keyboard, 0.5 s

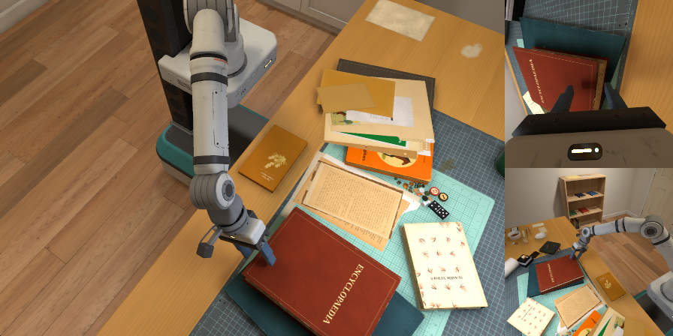R 13 845 252, 40 87 -30, -78 49 39, 59. Camera 937, 0 87 49, 100 0 0

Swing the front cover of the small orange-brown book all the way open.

> a2 f18 w1
